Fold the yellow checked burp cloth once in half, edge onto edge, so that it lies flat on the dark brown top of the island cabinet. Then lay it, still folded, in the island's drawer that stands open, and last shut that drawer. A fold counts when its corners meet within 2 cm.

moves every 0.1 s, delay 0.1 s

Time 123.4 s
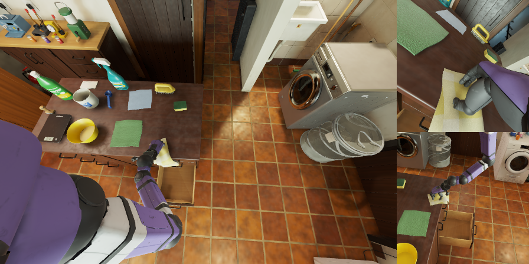C568 R435718308500600502506498600037t516521622i521572623m504574623r488568620l472571608e477641214

R500502502
R500502505500501500500r500499500
R501502510m500499500
R501502515500501499500
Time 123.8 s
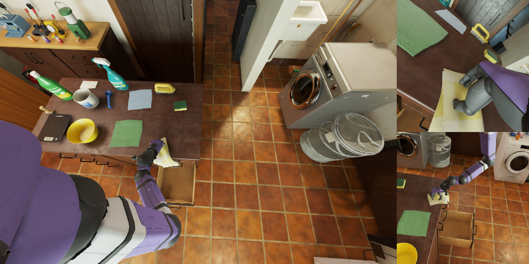C568 R435718309499600502507498600039t515518622i521571623m504573623r488567620l472569608e476641215

R500502521
R501502525501499500500
R502502527501498500500
R503502528501497500500
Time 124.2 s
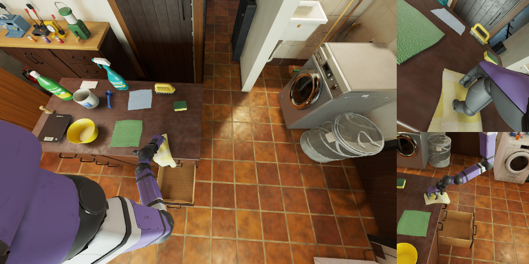C568 R436718318500600501507499600039t514517622i521571623m504572622r488567620l472569608e469643217

R503502529501495500500
R504502527501493500500
R504502526501491500500
R504502524501490500500
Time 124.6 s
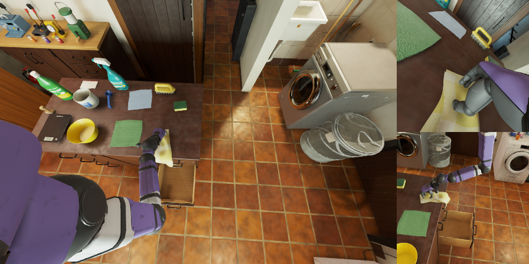C568 R437718329500600501499499600040t515517622i521571623m504572622r488567620l472569608e460646222

R504502521501488500500
R503502517500486500500
R502502512500484500500
R501502508501483500500
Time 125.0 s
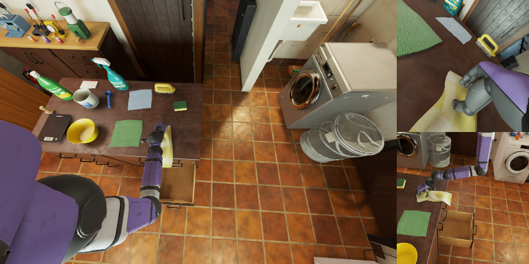C568 R438718338499600501479499598039t516518622i521571623m504572622r488567620l472569608e454647231

R500501503501481500500
R499501499501480500500
R499502495501479500500
R498502492500478500500l500499500
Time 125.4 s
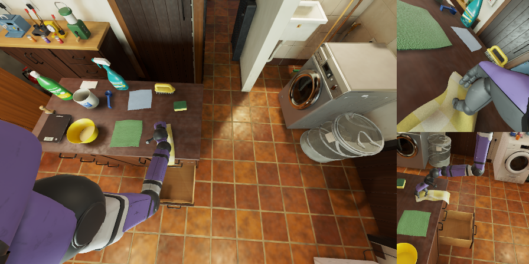C568 R438718338500600502453498588035t516522622i521571623m504572623r488567620l472569608e453648236

R498501490500478500500t499500500i500499500r500499500
R497501487500479501500m500499500
R496501485500479501500
R495501486499480500500t500499500
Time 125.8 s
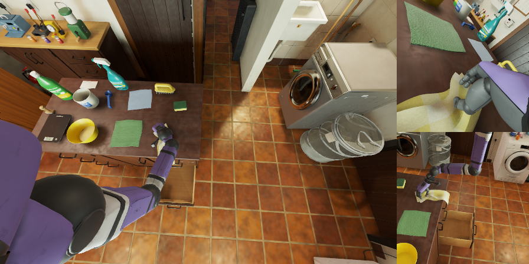C568 R437718333499600502429498570032t515523621i521570623m504571622r488566620l472568608e454648241

R495501488499483500500
R495501490500486500500
R497501492500490500500
R497501495499494500500
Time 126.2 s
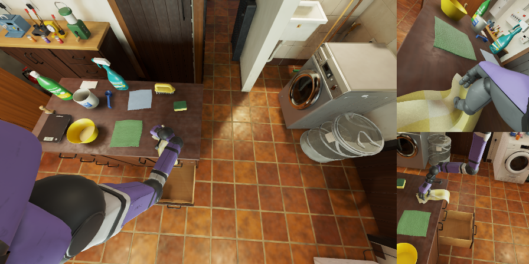C568 R435718329499600502416498554032t515523621i521570623m504571622r488566619l472568608e455648245

R498501497499497501500
hold
hold
hold
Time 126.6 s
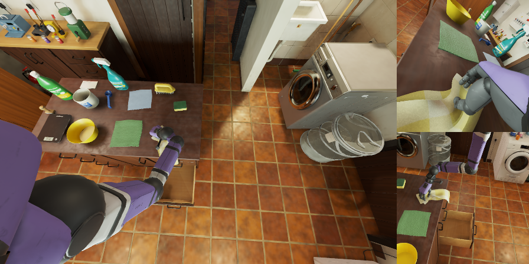C568 R434718328498600501414498552032t515523621i521570623m504571622r488566619l472568608e456648246

hold
R501501501500503500500
R502501503500506500500
R502501505500510500500
R503501507500513500500
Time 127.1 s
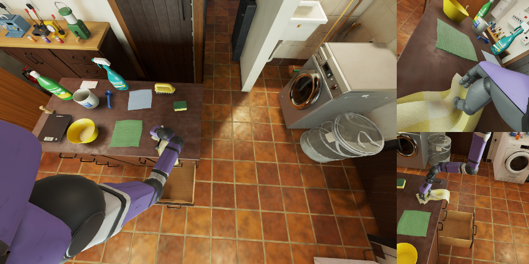C568 R435718329499600501417498556033t516523621i521570623m504571622r488566619l472568608e455648246

R504501507500517500500
R505501509501519500500
R505501509501520500500
R505501509501521499500
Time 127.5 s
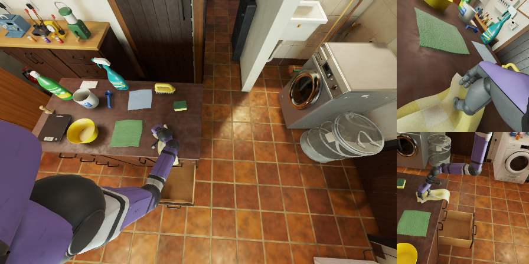C568 R436718332499600501433498574034t516522621i521570623m505571622r488566619l472568608e453648240

R505501509500521499500
R506501509501521500500
R507501510501521500500
R506501509501521500500
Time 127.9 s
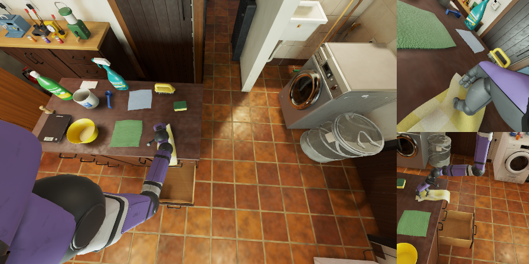C568 R438718336499600501458498591034t516521622i521570623m505571622r488566619l472568608e453648234

R506501510501521499500
R506501511501520499500
R506501511500519500500
R507501512501519500500
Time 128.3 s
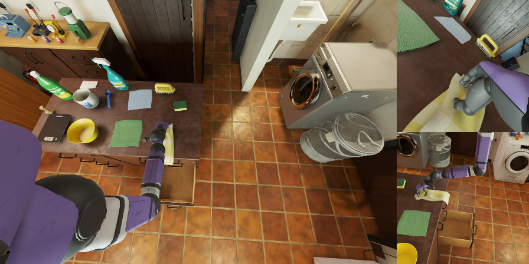C568 R441718340500600501485499599035t516521622i521570623m505571622r488566619l472568608e454647232

R507501512501519499500
R507501513501518499500
R507501515500517500500
R507501516500516500500
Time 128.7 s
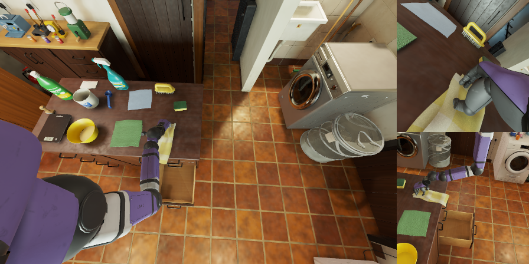C568 R443718345500600502511499599035t515520622i521570623m505571622r488566619l472568608e455648236

R507501517500515499500
R506501517501514499500
R506501517501512499500
R506501515500510499500
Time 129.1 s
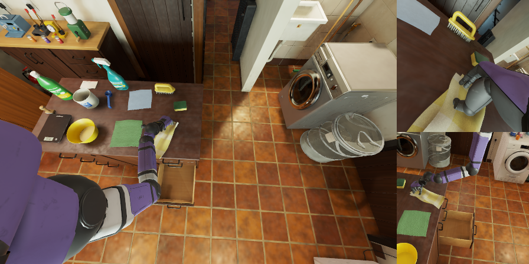C568 R446718352500600502531498595035t515520622i521570623m504571622r488566619l472568608e453648244

R505501512500507500500
R503501508500504500500
R502501504
hold
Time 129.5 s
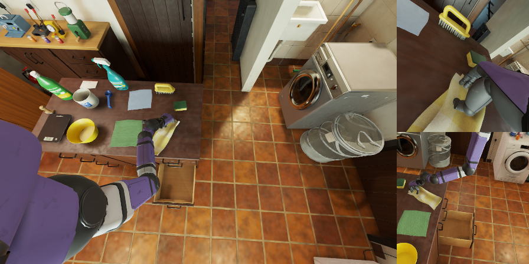C568 R448718356500600501539499592035t515520622i521570623m504571622r488566619l472568608e451647251

hold
R500493500
R499485498501500500500t500496501i500506500m499506501r500507501l500506500
R497477492504498499500t500486501i500516500m499516501r500516502l500515498
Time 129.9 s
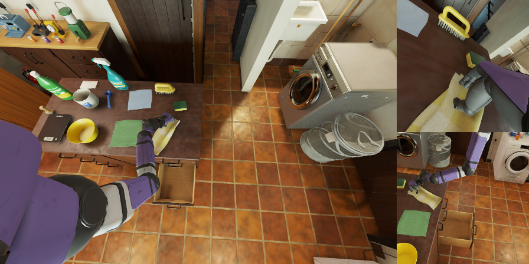C568 R448716356500600501539499592034t515521622i521570623m504571622r488566620l472568608e451647251

R494475483506496498500t500480501i500522499m500520501r500527500l500523496
R490476474508494497500t500483500i500518499m500518500r500522499l500516496
R486479468510492496500t500491499r500514498l501511497
R483486462512490496500l500506498
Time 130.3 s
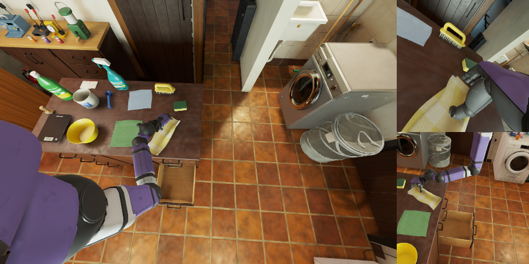C568 R444706349503599511533489594076t515502623i521593622m504592624r488592620l472590604e454648241

R479493461513490497500
R476498460512490498500
R475500461512490498500
R477502464511490498500
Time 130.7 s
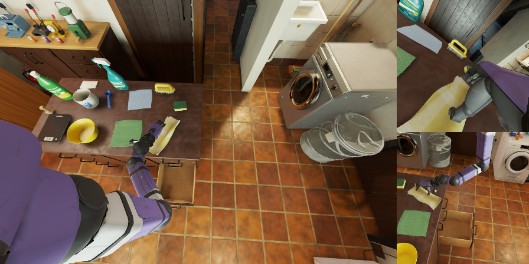C568 R436703333505596529518471594079t515501622i521594622m504595623r487595619l472594602e466646226

R480502469510491498500
R484501475508493499500
R488501481506495499500
R493501489504497500500
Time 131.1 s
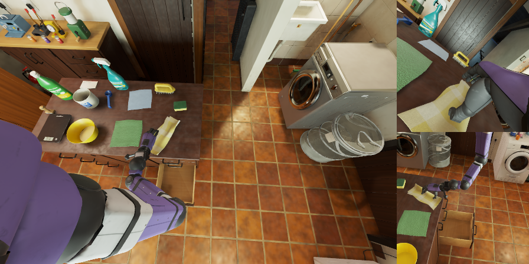C568 R428703320503590543506457590079t515501622i521594622m504595623r488595619l472594602e482643230

hold
hold
hold
R498501500499497500500
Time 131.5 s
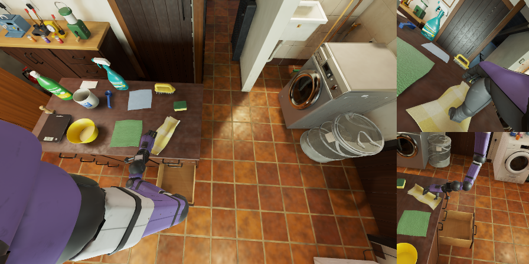C568 R427703319502590544505455589079t515501622i521594622m504595623r488595619l472594602e483643231

R496503501499494500500
R495505501499491499500
R493507502499488500500
R492508502499486500500
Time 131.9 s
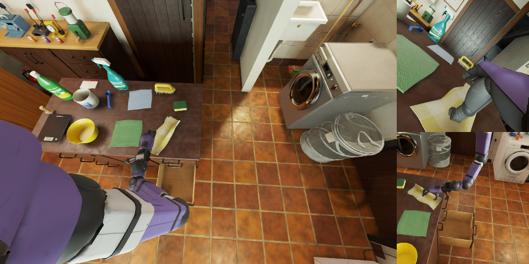C568 R425705320499590543496457590079t515501622i521594622m504595623r488595619l472594602e483642228

R492508502498485500500
R491507502498485500500
R492508502499486501500
R494510501500490501500
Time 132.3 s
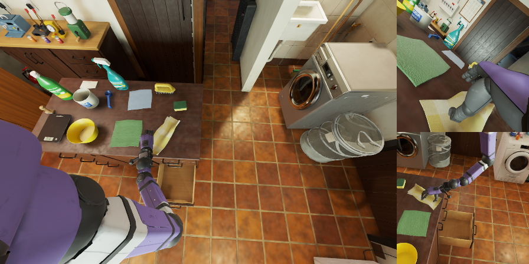C568 R421709321490591539475459588079t515501622i521594622m504595623r488595619l472594602e475641212

R497511500500494501500
R499508500
hold
hold
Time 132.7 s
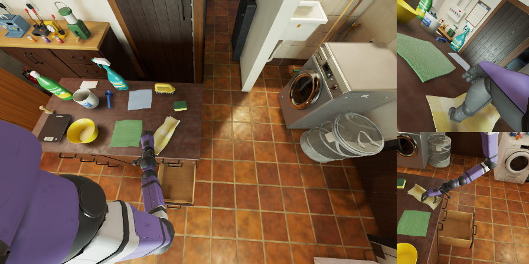C568 R420712321487591539471459586079t515501622i521594622m504595623r488595619l472594602e470641211

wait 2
R500502500
R500503500
R500503500
R500502500
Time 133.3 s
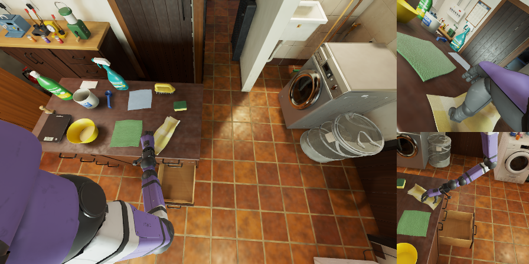C568 R420713321487591539471459586079t515501622i521594622m504595623r488595619l472594602e470641211

R500502500
R500502500t500499500
R500500500
hold
hold
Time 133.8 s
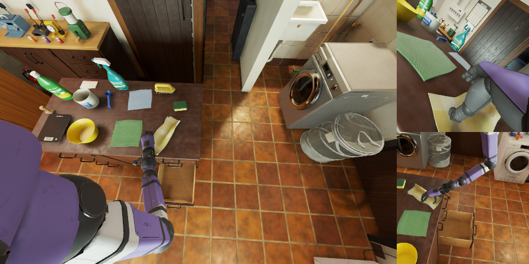C568 R420713321487591539471459587079t515501622i521594622m504595623r488595619l472594602e470641211

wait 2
Rt500499500
hold
R500501500
hold
R504501499500501500500t500498500
R509501496500502500500
R517502493500505500500
R523501491500507500500
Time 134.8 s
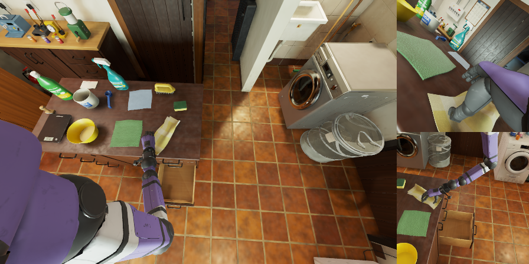C568 R421713320488591539472459587079t516501622i521594622m504595623r488595619l472594602e470641210

R530501489500509500500
R534502488500510500500t498497500
R536501490500510500500t499498500
R535501492500510500500t498498500
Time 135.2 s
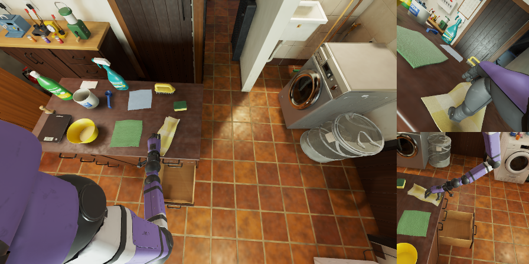C568 R433713316492591540483460590079t516501622i521594622m504595623r488595619l472594602e469638203

R531502494500509500500
R527502496501507499500
R524501497501506499500
R524501498500506500500
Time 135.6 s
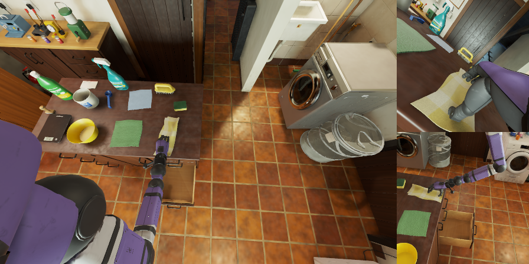C568 R446713314497591540494460591078t516501622i521594622m504595623r488595619l472594602e453636197

R524501500500506500500t497497499
R524501501501507500500
R525501501501506500500t497497499
R525501502500506500500
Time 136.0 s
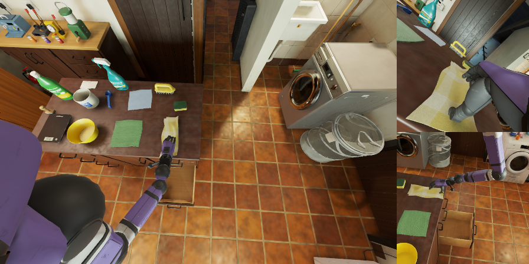C568 R456713313501591541503459591079t515501622i521594622m504595623r488595619l472594602e431636203

R522501504500505500500
R516501502500503500500t498498500
R509501502
hold
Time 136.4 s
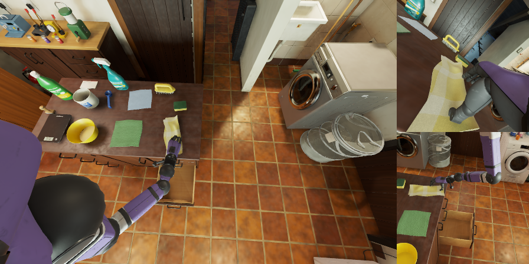C568 R464713314503591540509460591080t515500621i521594622m504595623r488595619l472594602e423638213

hold
hold
R505501501500501499500
R511501502500503499500
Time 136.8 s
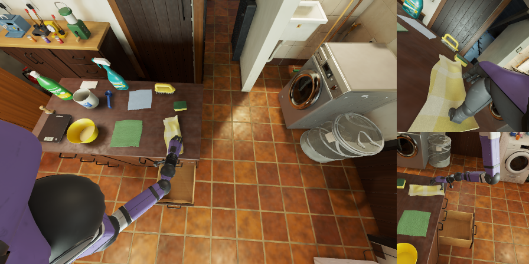C568 R465713314504591540510460591080t515499622i521594622m504595623r488595619l472594602e422638214

R519501504501504500500
R525501506501506500500
R531501510500507500500t498499501
R533501512500507499500
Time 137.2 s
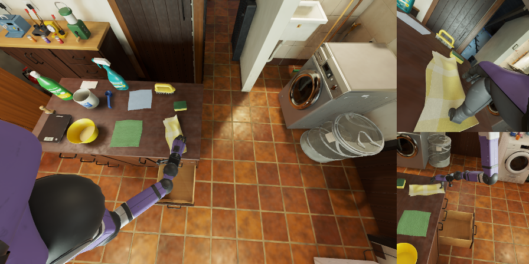C568 R472713316506591540515459590080t515499622i521594622m504595623r488595619l472594602e423639217

R534501516500508499500
R533502518501509499500t498500500
R531502521501508499500t498501500
R528502523501508500500
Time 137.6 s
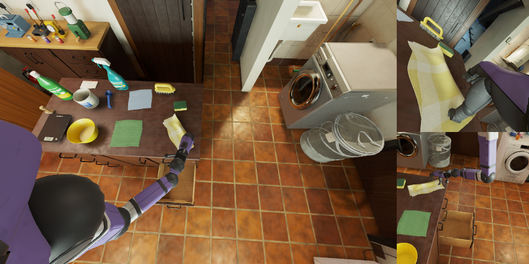C568 R488713323511592539527460588081t515499622i521594622m504595623r488595619l472594602e433643221

R525502526500509500500t498501500
R522502528500508499500t499501499
R517502527501507499500
R513501523501506499500
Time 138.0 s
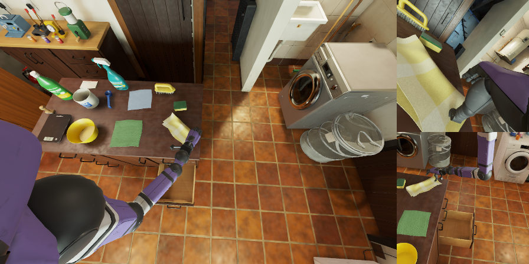C568 R497713332515592537535461585080t513499622i521594622m504595623r488595619l472594602e441645224

R508501517501505499500t501501500
R505501513
R502501507500502500500
Rt502500501
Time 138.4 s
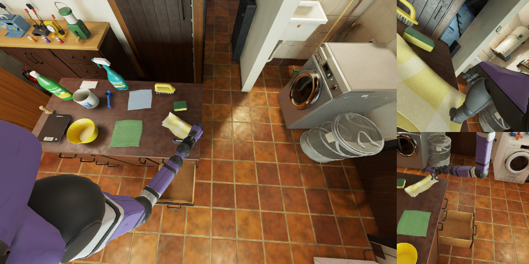C568 R501713340518592536541460582079t513501621i521594622m504595623r488595619l472594602e447647229

hold
hold
R499491500t501504500i500495501m500493500r500495500l500496502
R496483500t501505500m500490500
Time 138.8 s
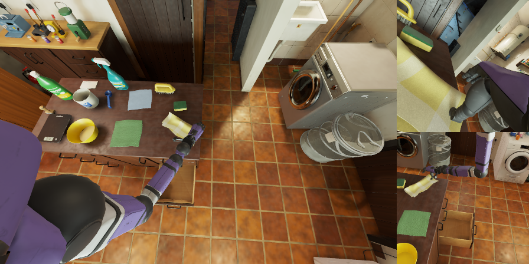C568 R501713340518592536542460582079t514501622i521594622m504595623r488595619l472594602e447647229

R483482502497502501500i500495501m500496500r500495500l500496502
R469486504494504503500t500503500i500496501m500496500r500495500l500496501
R459492506492505505500t500503500i500495500r500495500l501496501
R455497505491505505500
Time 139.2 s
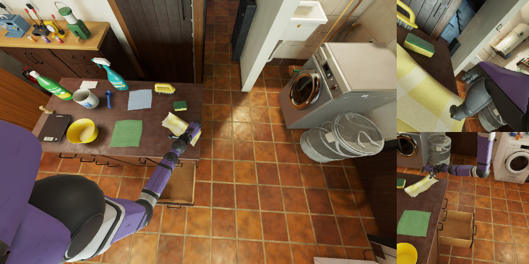C568 R494707340517593531545464582068t515506622i521589623m504588623r488589619l472589604e448646225

R453501506491504505500t500503500l500501500
R455504505493504504500i500499500m500498499l500500501
R464505504496503502500t501509499i500495500m500497499
R474505502498501501500t500501500i500501500m500500499
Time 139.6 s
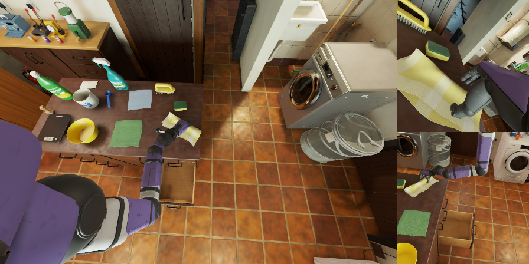C568 R473707342512598519553478582060t515510622i521584623m504584623r488586619l472587605e456647231

R487503500m500501500
R496501500i500503500
hold
hold
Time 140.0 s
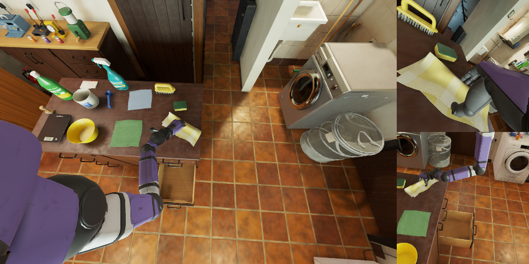C568 R468708342511598518554479582060t515510622i521585623m504585623r488586619l472587605e457647232

R502502499498500501500t500505500i500493500m500495500r500495500l500496501
R504505497496500502500
R506508496495501503500m500495500r500495500l500496501
R507510494494501504500m500497500r500496500
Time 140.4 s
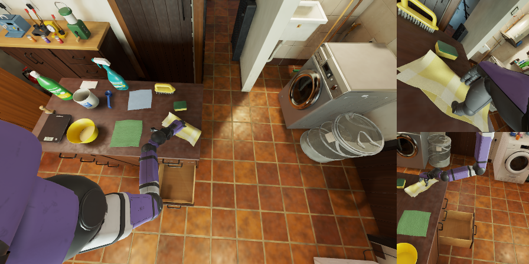C568 R469710341509599514554483582051t515514622i521579623m504581623r488582619l472583606e456647232

R506511495495501504500
R506511495496501503500t500501500l500498500
R503511497497500502500i500498500m500499500
R501510499t501509498i500493500m500497500
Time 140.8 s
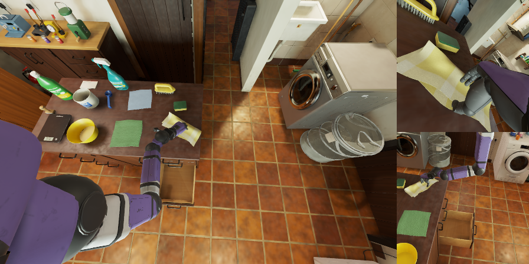C568 R472715339505600507556491583048t515516622i521578623m504579623r488579619l472581606e455647233

R500506500t500502499i500498500m500499500
Rt500499500i500502500m500501500
Rt499496501
Rm500501500
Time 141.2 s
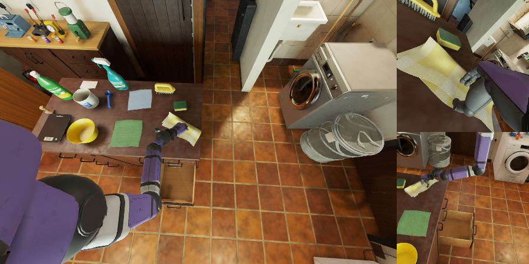C568 R472717339504600507556492583044t515518621i521576623m504578623r488579619l472580606e455648233

hold
R500501500
R500503500
R500503500
R500502500
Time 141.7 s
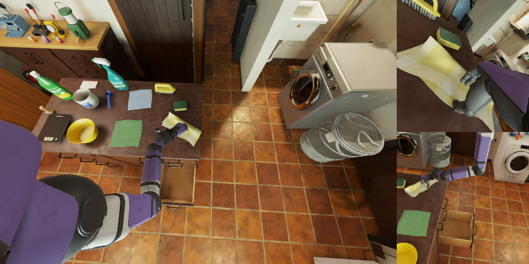C568 R472717339504600506556492583046t515517622i521578623m504578623r488579619l472580606e455648233

R500501500
R500502500
hold
R500500500
hold
Rt501501500
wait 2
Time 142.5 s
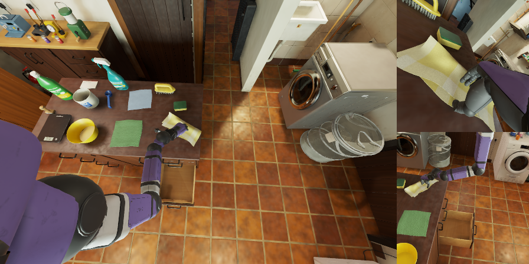C568 R472718339504600506556492583046t515517622i521578623m504578623r488579619l472580606e455648233

hold
R501500501t500496500i500505500m500504500r500505500l500504500
R502501502t500490500i500509500m500509500r500509500l500508498
R502501503t500489500
R502501502t500490499
R502501501t500492499
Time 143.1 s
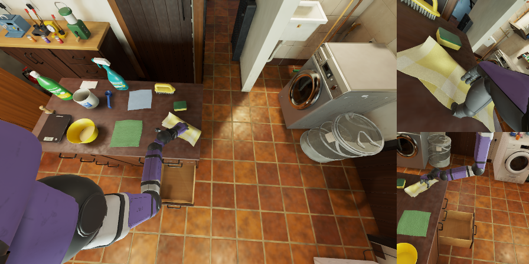C568 R472718340504600507556492583062t515509622i521586623m504586623r488587619l472587605e455648234

R502501502
R501501502t500501501i500497500m500499500r500494500l500494502
Rt500512501i500492501m500496500
R500501500t501523499i500487500m500494500
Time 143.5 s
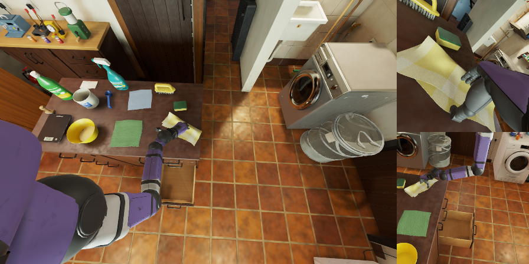C568 R473718341504600506556492583066t515505621i521585623m504586623r488584619l472585606e455648235

Rt502525497i500488499m500493499r500497500
Rt500494500i500508499m500504500r500506500l500506498
R500500501t499483501
Rt499483502
